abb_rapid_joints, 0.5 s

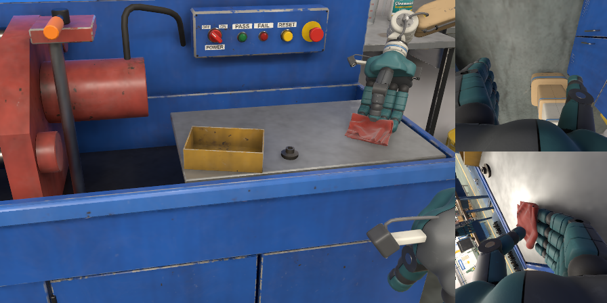R joints -18 55 89 -77 54 -80, 379 -445 36, 45 55 -71, -45 -55 -71, 21, tips 0 -25 180, 43 22 184, 14 22 184, -14 22 184, -43 22 184. L joints 50 12 48 14 -97 96, 659 242 87, 0 0 -100, 0 -100 0, 156, tips 0 97 180, 43 -93 183, 14 -93 183, -14 -93 183, -43 -93 183. Torso joints 600. Camera 968 536 495, -18 -87 -46, -98 20 1
T_ROB_R: MoveAbsJ [-18.3,54.8,89.3,-77.1,53.9,-79.5], vmax, fine, tool0;
T_ROB_R: g_MoveTo 21.3;
T_ROB_R: Set_thumb [0.0,-25.3,180.3];
T_ROB_R: Set_index [42.7,21.8,183.5];
T_ROB_R: Set_middle [14.2,21.8,183.5];
T_ROB_R: Set_ring [-14.2,21.8,183.5];
T_ROB_R: Set_little [-42.7,21.8,183.5];
T_ROB_L: MoveAbsJ [50.3,12.0,48.1,13.9,-96.6,95.8], vmax, fine, tool0;
T_ROB_L: g_MoveTo 156.4;
T_ROB_L: Set_thumb [0.0,96.6,180.2];
T_ROB_L: Set_index [42.7,-93.4,183.4];
T_ROB_L: Set_middle [14.2,-93.4,183.4];
T_ROB_L: Set_ring [-14.2,-93.4,183.4];
T_ROB_L: Set_little [-42.7,-93.4,183.4];
Set_torso [600.3];

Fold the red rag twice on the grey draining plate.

T_ROB_R: MoveAbsJ [-22.3,63.7,95.7,-79.2,52.1,-70.7], vmax, fine, tool0;
T_ROB_R: g_MoveTo 22.3;
T_ROB_R: Set_thumb [0.0,-26.7,180.1];
T_ROB_R: Set_index [42.7,22.5,183.9];
T_ROB_R: Set_middle [14.2,22.4,183.4];
T_ROB_R: Set_ring [-14.2,22.4,183.4];
T_ROB_R: Set_little [-42.7,22.5,183.9];
T_ROB_L: MoveAbsJ [50.3,12.1,48.0,13.9,-96.5,95.8], vmax, fine, tool0;
